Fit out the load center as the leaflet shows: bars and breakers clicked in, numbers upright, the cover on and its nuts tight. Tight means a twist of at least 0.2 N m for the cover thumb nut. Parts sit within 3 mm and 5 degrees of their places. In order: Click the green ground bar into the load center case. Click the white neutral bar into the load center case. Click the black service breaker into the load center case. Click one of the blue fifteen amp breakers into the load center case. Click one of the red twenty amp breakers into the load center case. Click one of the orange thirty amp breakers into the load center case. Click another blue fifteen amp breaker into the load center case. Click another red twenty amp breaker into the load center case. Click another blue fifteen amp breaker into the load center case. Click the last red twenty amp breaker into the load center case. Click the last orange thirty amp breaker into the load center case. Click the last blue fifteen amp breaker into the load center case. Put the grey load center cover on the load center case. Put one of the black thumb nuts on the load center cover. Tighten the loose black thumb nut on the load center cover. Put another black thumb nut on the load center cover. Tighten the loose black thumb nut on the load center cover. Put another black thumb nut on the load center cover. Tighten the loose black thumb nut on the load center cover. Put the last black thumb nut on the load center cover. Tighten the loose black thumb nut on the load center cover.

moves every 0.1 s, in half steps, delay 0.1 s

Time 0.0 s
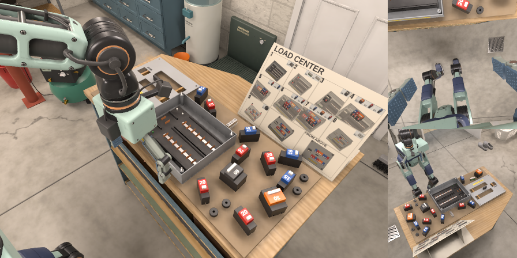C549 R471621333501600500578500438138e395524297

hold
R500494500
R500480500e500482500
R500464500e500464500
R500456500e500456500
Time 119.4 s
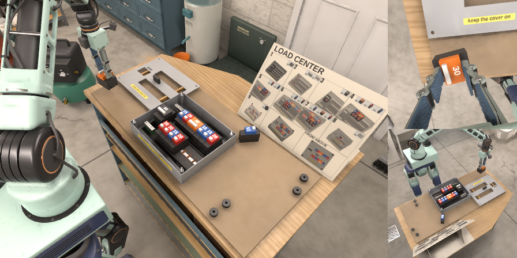C549 R409657472501600501578500437037e424545393

R556454443499474502500
R569480429500468500500
R573496425498466499500
R573498425497464501500
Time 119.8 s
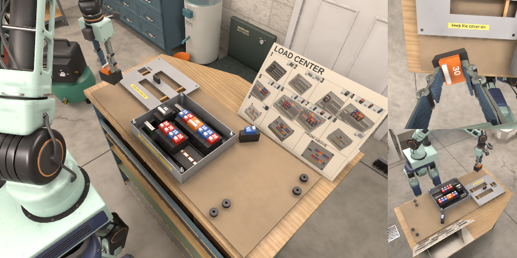C549 R422649458500600502589501455037e432533381

R573498425497464501500
R574498423498464499500
R574498423498464499500
R574498423498464499500
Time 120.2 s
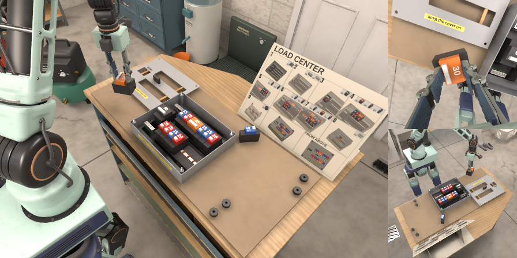C549 R436649444500600501597500478037e438527372

R573498425500464500500
R572498424500464500500
R572498424497464501500
R574498423498464499500
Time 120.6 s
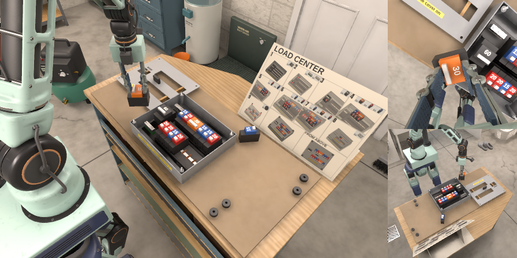C549 R452649427500600502600500505037e444522360

R576500424498464499500
R574498423498462499500
R573498425498462499500
R573498425500464500500
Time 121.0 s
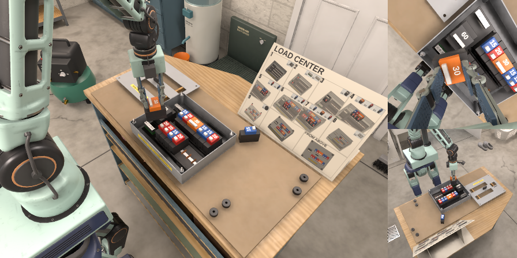C549 R471649408500600501593500536037e448519347

R573500425500464500500
R573500425498464499500
R565506432498470499500
R556514441500478500500
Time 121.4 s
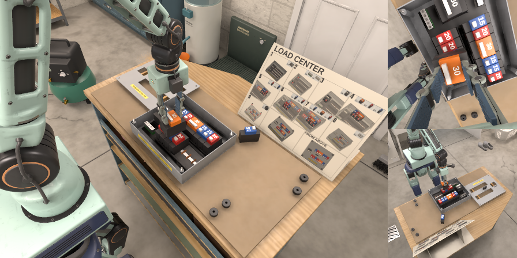C549 R487649392500600500580500559037e452518339

R537526462501488498500
R518532482499494497500
R504522496
R500506500
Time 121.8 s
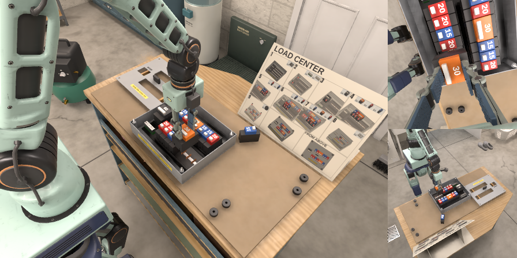C549 R494655384500600500575500566037e457520339

hold
hold
R500512500
R500528500
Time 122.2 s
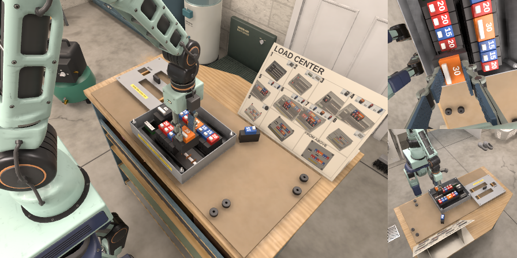C549 R494655384500600500575499566037e457520339

R497542501
R499546502501500498500
R497542501
R497534501
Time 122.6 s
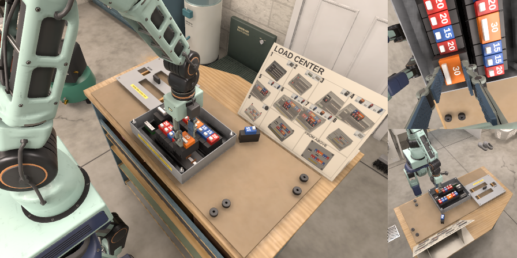C549 R494665385501600501575499566037e463524344

R500528500
R500524500
R500520500
R500516500
